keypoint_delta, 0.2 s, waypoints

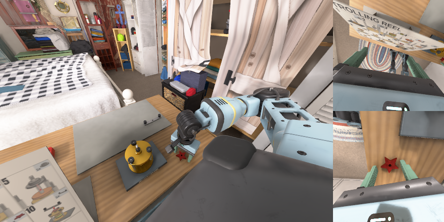R 75 483 274, -1 100 1, -80 -1 60, 64. L -426 165 -32, 0 100 0, 75 0 67, 110. Base. Head -42 39. Camera 503, 0 63 78, 100 0 0

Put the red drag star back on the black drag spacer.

R500506500500500500500500500 L500500500 B500500500
